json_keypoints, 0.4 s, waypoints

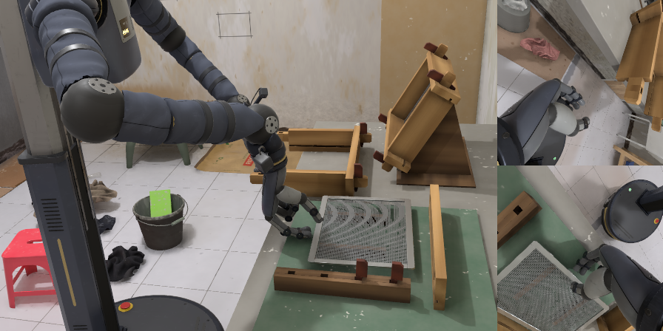R 510 -343 860, 78 0 -63, -63 0 -78, 20, tips 15 29 125, 24 64 125, 6 64 125, -10 40 66, -21 39 59. L 394 163 780, -12 -98 -17, -70 -4 71, 24, tips 15 -28 124, 21 -67 125, 4 -67 125, -13 -67 122, -28 -69 109. Camera 472 -1287 1413, -7 91 -41, 100 4 -8
{"right": {"points": [416.6, -343.0, 935.2, 522.5, -343.3, 875.2, 497.3, -343.1, 844.1], "thumb": [15.1, 29.3, 124.7], "index": [24.2, 64.2, 125.4], "middle": [6.3, 64.4, 125.0], "ring": [-9.8, 40.1, 65.9], "little": [-21.4, 39.2, 59.5]}, "left": {"points": [407.8, 280.7, 800.1, 378.3, 162.4, 795.2, 409.2, 164.2, 764.0], "thumb": [15.1, -27.6, 124.1], "index": [20.7, -66.8, 125.4], "middle": [4.4, -66.5, 125.2], "ring": [-12.6, -67.0, 121.6], "little": [-27.5, -69.2, 108.9]}}

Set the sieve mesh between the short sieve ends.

{"right": {"points": [422.6, -344.3, 932.9, 528.6, -344.7, 873.1, 503.3, -344.5, 841.8], "thumb": [15.1, 29.2, 124.7], "index": [24.1, 64.2, 125.4], "little": [-21.4, 39.2, 59.3]}, "left": {"points": [407.8, 280.5, 800.1, 378.2, 162.3, 795.2, 409.2, 164.0, 763.9], "thumb": [15.0, -27.1, 124.1], "index": [20.7, -66.7, 125.4], "ring": [-12.6, -67.4, 121.6], "little": [-27.6, -69.4, 108.9]}}
